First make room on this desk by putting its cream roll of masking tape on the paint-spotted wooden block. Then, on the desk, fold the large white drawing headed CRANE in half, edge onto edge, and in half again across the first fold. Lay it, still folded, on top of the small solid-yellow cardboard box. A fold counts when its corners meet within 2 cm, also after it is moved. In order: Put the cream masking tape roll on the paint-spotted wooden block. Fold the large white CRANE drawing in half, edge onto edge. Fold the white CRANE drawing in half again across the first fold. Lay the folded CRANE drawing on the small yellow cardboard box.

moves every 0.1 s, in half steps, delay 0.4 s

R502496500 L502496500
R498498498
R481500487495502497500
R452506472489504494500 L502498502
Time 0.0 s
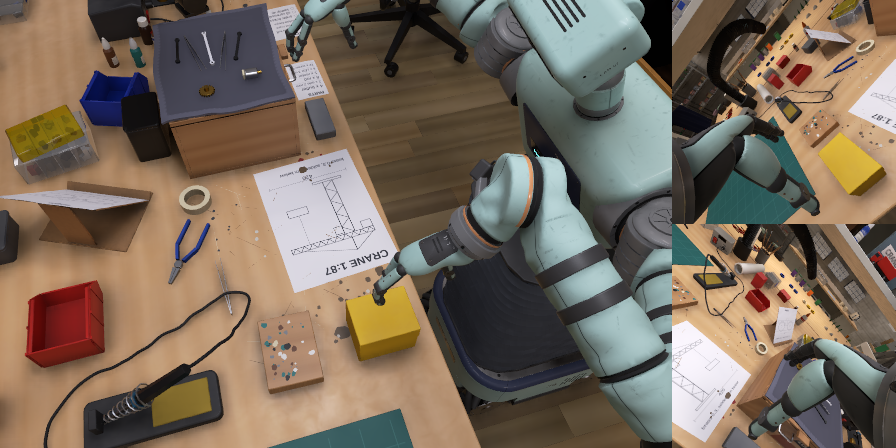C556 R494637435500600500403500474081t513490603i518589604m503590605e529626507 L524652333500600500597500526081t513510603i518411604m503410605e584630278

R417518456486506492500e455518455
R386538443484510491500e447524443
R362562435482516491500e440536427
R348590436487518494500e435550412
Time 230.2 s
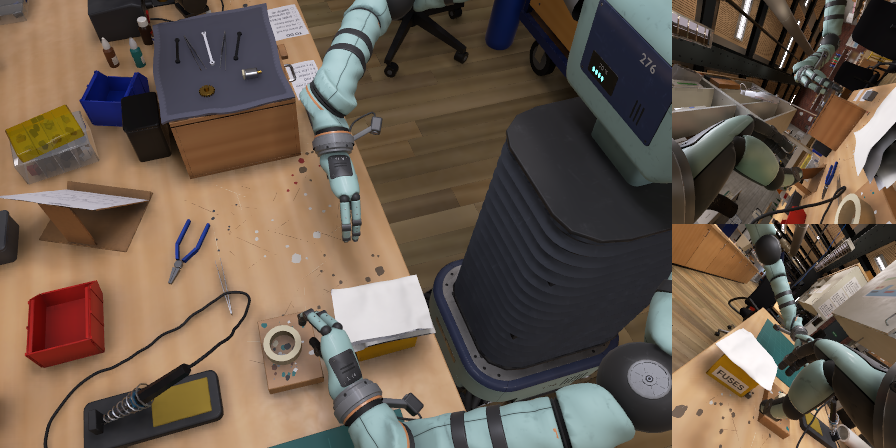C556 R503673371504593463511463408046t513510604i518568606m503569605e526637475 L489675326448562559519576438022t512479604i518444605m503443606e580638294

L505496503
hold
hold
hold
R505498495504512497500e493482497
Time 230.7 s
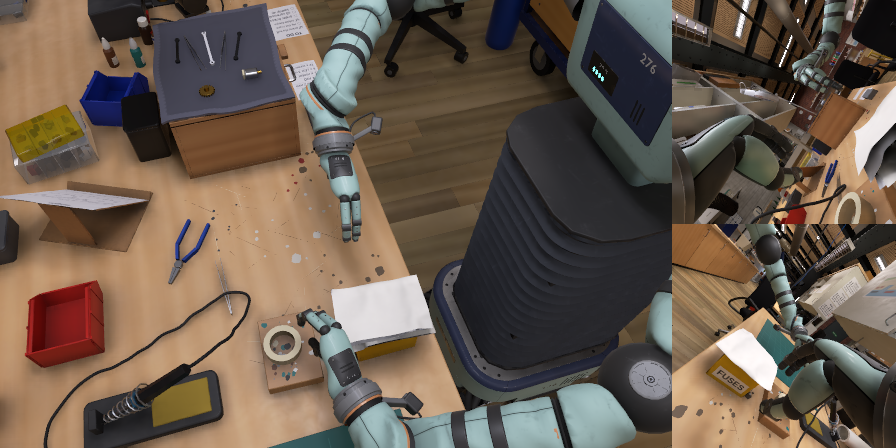C556 R503673371504593463511463408046t513510604i518568606m503569605e526637475 L489675326448562559519576438022t512479604i518444605m503443606e581638294

R510500488507526495500
R514500485508532497500
R513500483508534497500
R515502483507534495500
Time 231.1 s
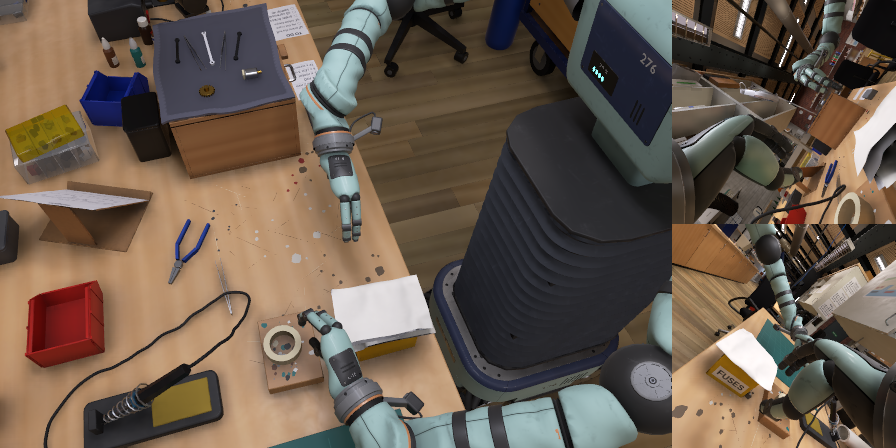C556 R504673370504593464507464407046t513510604i518568606m503569605e525635475 L489675326448562559520576438022t512479604i518444605m503443606e581638294

R515502483509534492500 L502496502
R513502483509534492500
R513500483507534495500
R513500483507536495500
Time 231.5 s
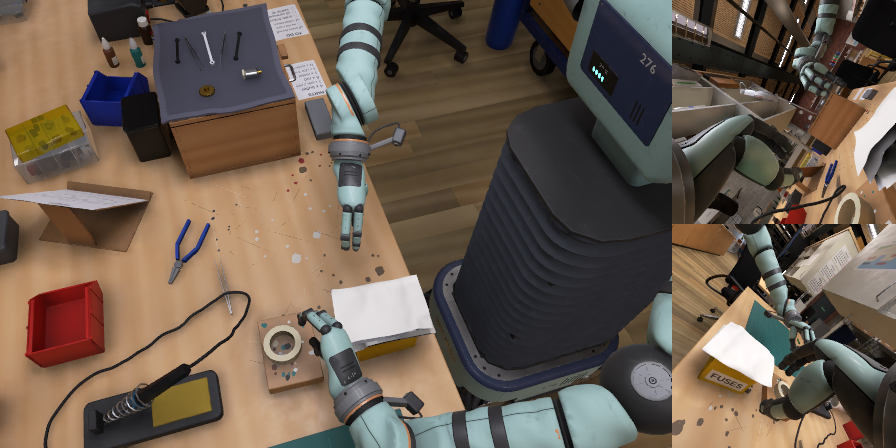C556 R506674366499595469482470406046t513510604i518568606m503569605e523626473 L489675326448562559519576438022t512479604i518444605m503443606e581638294

R511500484509536494500 L504496501
R511502482509536494500 L511496496504502499500
R511502482509536494500 L521498490508504497500
R511500484509536494500 L524500488509504496500
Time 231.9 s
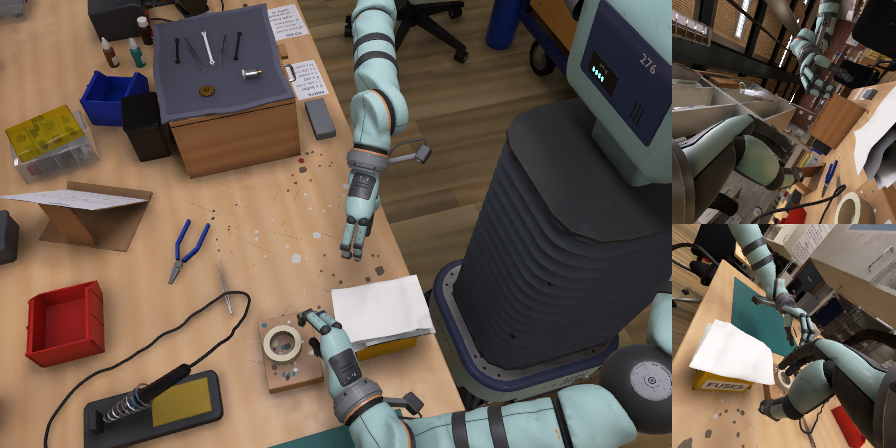C556 R508675363496597476457477413046t513510604i518568606m503569605e523631467 L489675326448562559519576438022t512479604i518444605m503443606e581638294

R511500484508534497500e503498451 L524500488509504496500
R513502483508534497500 L524500488508504497500
R513502483509534494500 L525500489508504497500
R511502484509534494500 L525500491508504497500
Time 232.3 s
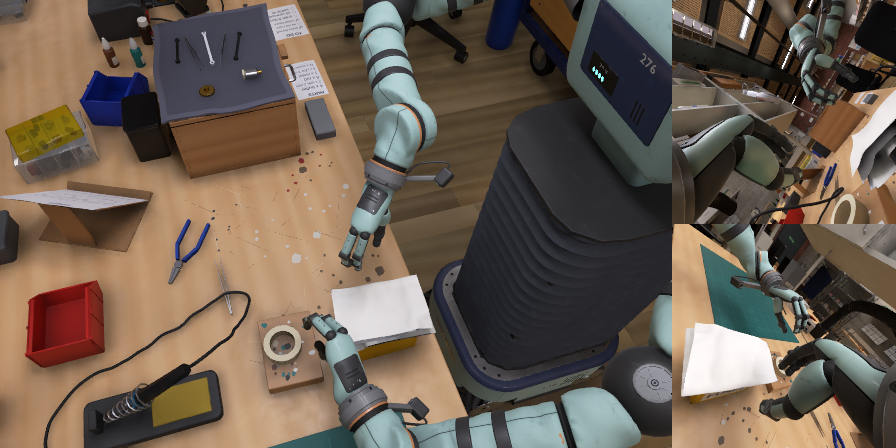C556 R510676359496599484434485426046t513510604i518568606m503569605e524633458 L492675324450560563520578441022t512479604i518444605m503443606e582638293

R511502484509534494500 L525502491508504497500
R511502484509534494500 L524508496508506497500
R511502484508534497500 L522510500508508497500
R515514481506528497500 L519512505508508497500
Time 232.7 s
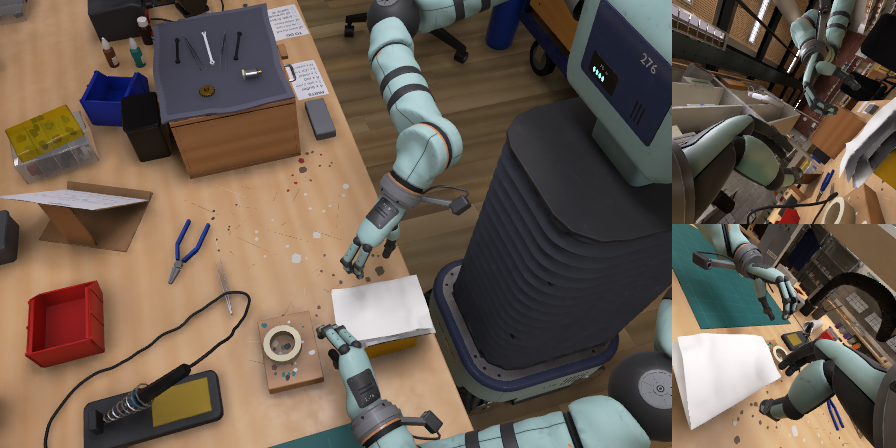C556 R513677355496600492417492445046t513510604i518568606m503569605e525633446 L497676321454557568520581445022t512479604i518444605m503443606e584640292

R516526479506520497500 L518516507508508497500
R512536486 L516518509508508497500
R505542495500504500500 L516516511508508497500
R502532502 L515516514506508497500
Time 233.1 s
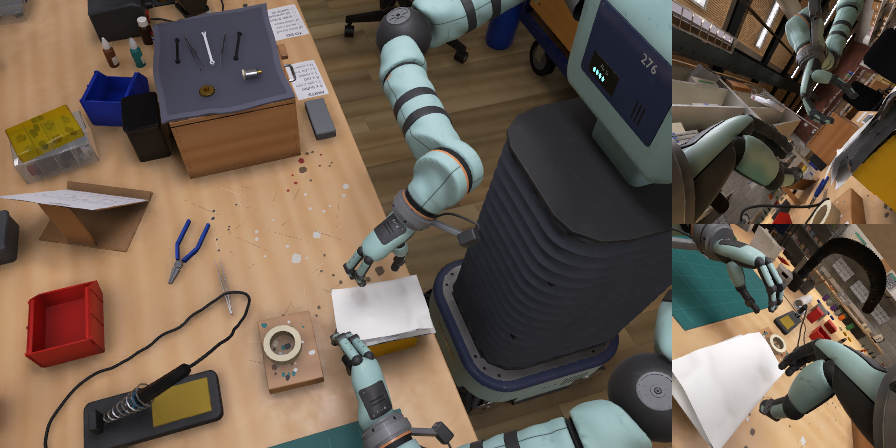C556 R515680351499600498406498466046t513510604i518568606m503569605e529633434 L502679320459554573520584449022t512479604i518444605m503443606e584642294

R503516504 L514516512506506497500
R500504502 L510508508504504497500
hold
L505494505
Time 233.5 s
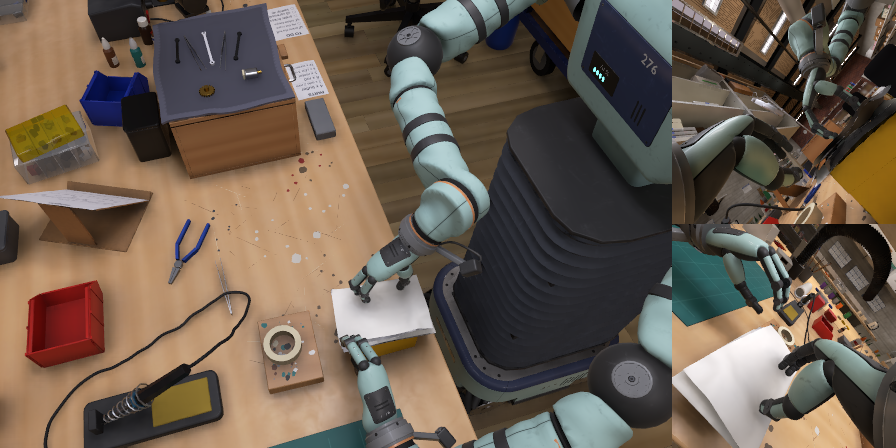C556 R516688348500600500404500471046t513510604i518568606m503569605e532637430 L505684322465551579519586453022t512479604i518444605m503443606e580646299

R503498504
hold
hold
hold
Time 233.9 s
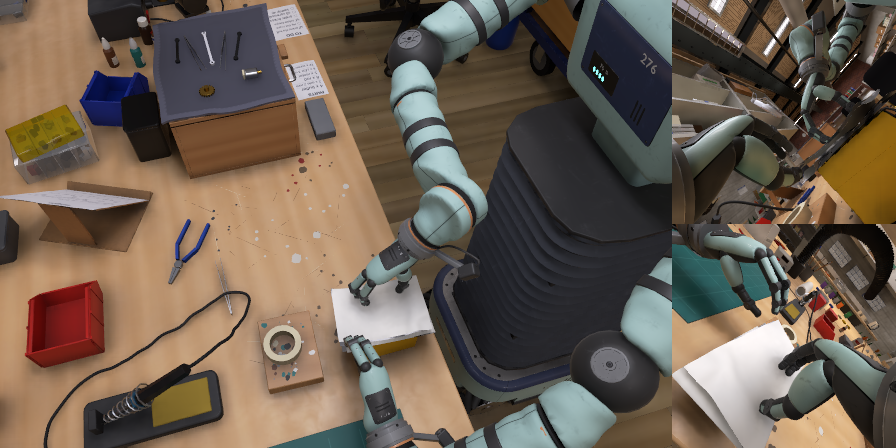C556 R516689348500600500404500471046t513510604i518568606m503569605e533638430 L506685322467550580519587454022t512479604i518444605m503443606e579648302

hold
L505492503
R501496504 L505492505
hold
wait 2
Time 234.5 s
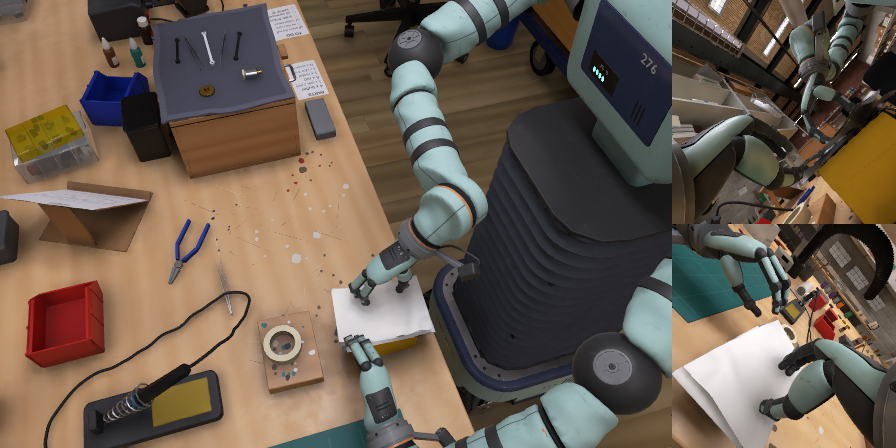C556 R516689348500600500404500471046t513510604i518568606m503569605e533638430 L506685322467550580519587454022t512479604i518444605m503443606e579648301

L500488510
L495482517500498500500
L494484521
L495490519
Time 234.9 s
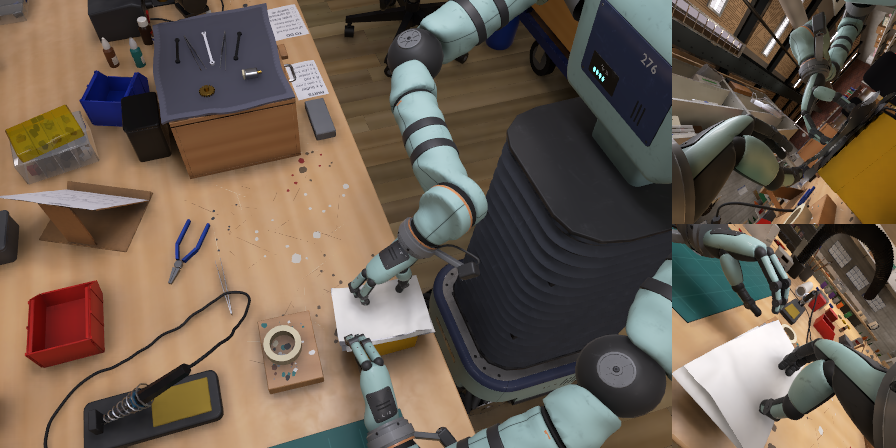C556 R516689349500600500404500471046t513510604i518568606m503569605e533638430 L506685322467550580519587454022t512479604i518444605m503443606e580647301

L497498517
L497504515
L498506513
L499504514
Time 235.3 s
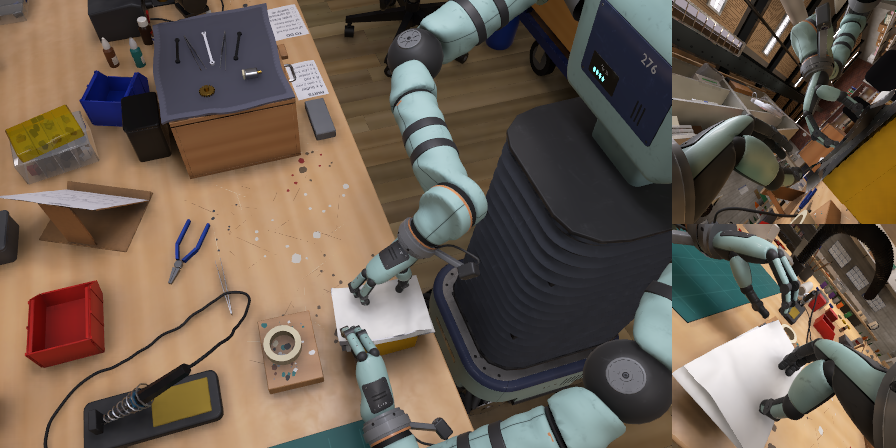C556 R516689349500600500404500471046t513510604i518568606m503569605e533638430 L504683326466550580519587454022t512479604i518444605m503443606e581646299

L499502514
L499498514
L499494516
L499492516
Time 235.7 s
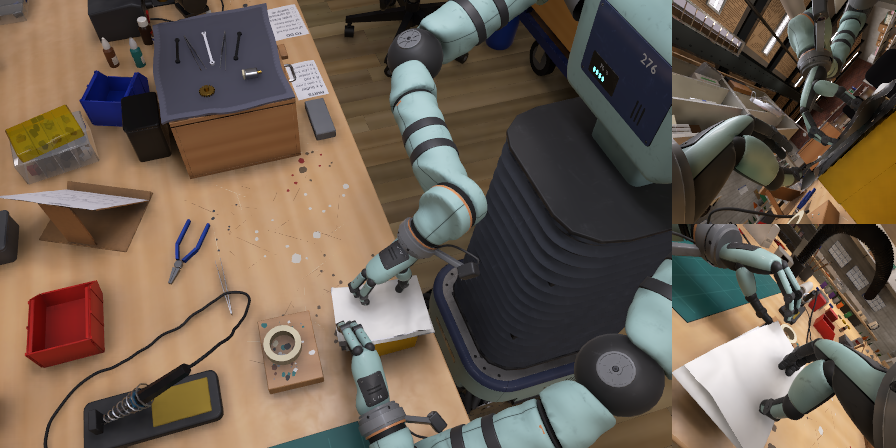C556 R516689349500600500404500471046t513510604i518568606m503569605e533638430 L503685328466550580519587454022t512479604i518444605m503443606e579648302

hold
L503494506
hold
hold
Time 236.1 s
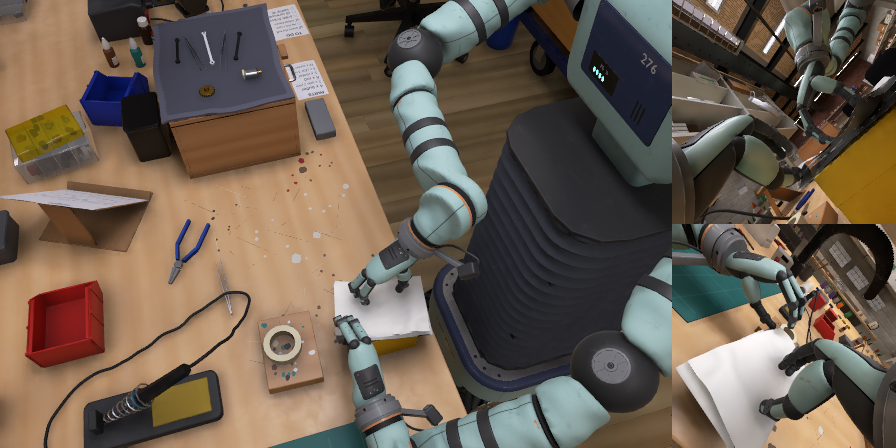C556 R516689349500600500404500471046t513510604i518568606m503569605e533638430 L502685331466550580519587454022t512479604i518444605m503443606e579648302

L506494497
L506492489
L508492486
L506492487
L503494485
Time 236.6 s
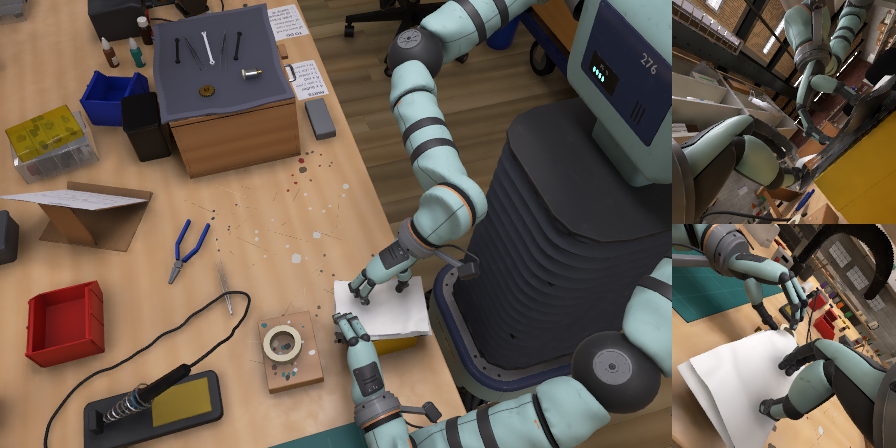C556 R516689349500600500404500471046t513510604i518568606m503569605e533638430 L502685331466550580519587454022t512479604i518444605m503443606e579648302

L499494486498498500500
L498492488498496498500
L498492490500494498500
L501494496500496500500
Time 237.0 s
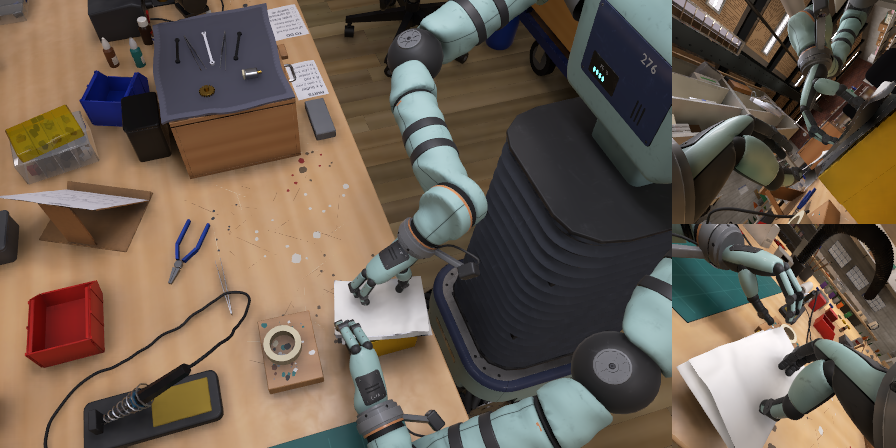C556 R516689348500600500404500471046t513510604i518568606m503569605e533638430 L502684327466550580519587454022t512479604i518444605m503443606e577648303

hold
hold
L506502511500504500500
L509508517500508500500e463516564
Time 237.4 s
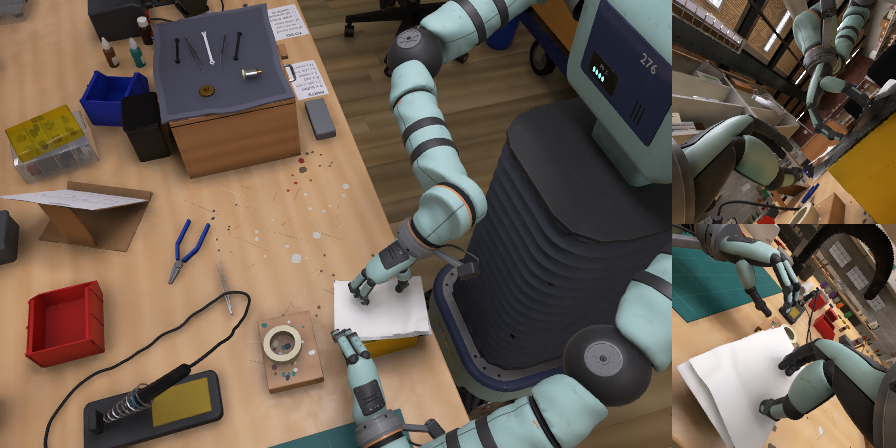C556 R516689349500600500404500471046t513510604i518568606m503569605e533638430 L501684323464550578522586454022t512479604i518444605m503443606e577647304

L508508523e480512538
L507506527e507504495
L509502525e516500479
L506498523e513502483
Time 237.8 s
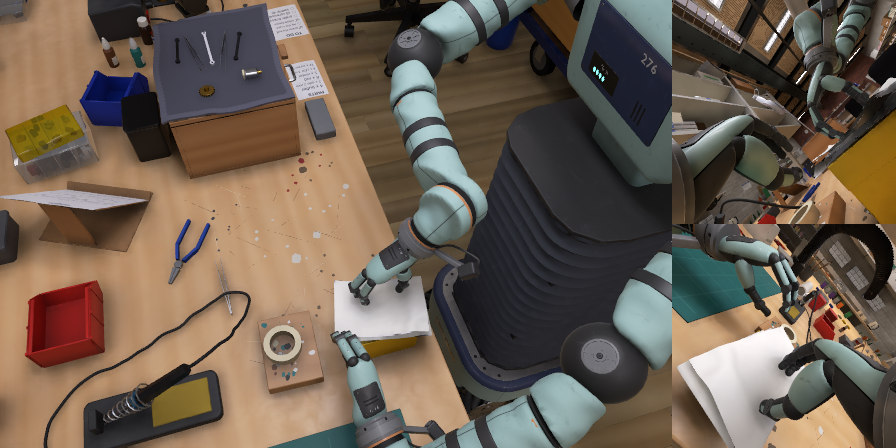C556 R516689348500600500404500471046t513510604i518568606m503569605e533638431 L501685324465550579520587454022t512479604i518444605m503443606e573649310

L502494520e508500488
L500492520e506500491
L499490518e504498491
L501488518
